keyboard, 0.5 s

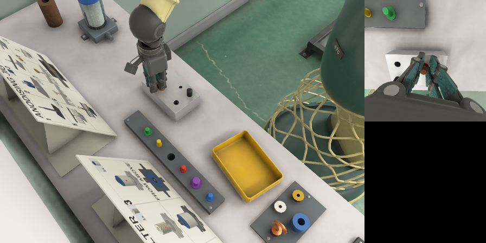R -88 784 593, 0 100 0, -44 0 90, 14. Camera 868, -1 86 51, 100 1 0

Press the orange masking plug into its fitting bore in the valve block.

> f12 x14
